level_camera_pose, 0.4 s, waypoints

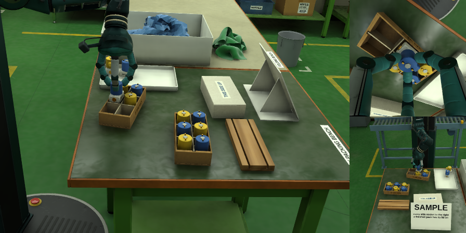R -131 499 1054, 0 100 1, -6 -1 100, 28, tips 0 -22 152, 19 11 152, -20 12 152. Base. Camera 586, 3 49 87, 100 -7 0
R467625514500600501494499600028t500500500i500500500m500500500 B500500500

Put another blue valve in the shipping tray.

R467627514501600501494499600014t500512495i484491492m516491492
